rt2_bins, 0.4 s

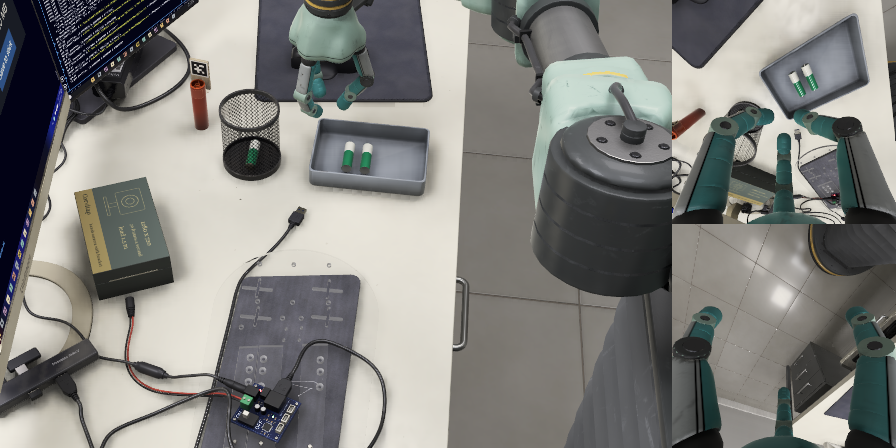R 519 -217 1037, 0 0 -100, 0 100 0, 142, tips 0 -82 147, 71 41 147, -71 41 147. L 558 473 859, 1 0 -100, 2 -100 0, 27, tips 0 22 146, 19 -11 147, -19 -11 146. Camera -431 359 1708, 67 6 -74, 12 -99 2

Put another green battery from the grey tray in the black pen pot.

0 128 128 128 128 128 128 0 128 128 128 128 128 128 128 128 128 131 98 98 128 128 128 205 128 128 128 128 128 128 128 128 128
